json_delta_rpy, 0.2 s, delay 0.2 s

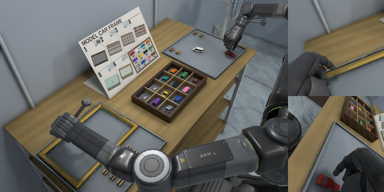R 333 -554 43, 0 0 -100, 29 96 0, 14, tips 15 26 124, 15 68 125, 6 43 74, -10 40 66, -21 39 59. L 670 352 96, -2 -31 -95, -100 5 0, 55, tips 15 1 124, 15 -94 125, 6 -44 74, -10 -40 66, -22 -39 60. Base. Camera 129 701 868, 38 -60 -71, -85 -52 -1

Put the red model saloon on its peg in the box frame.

{"right": {"position": {"x": -0.2, "y": -0.3, "z": -2.4}}}
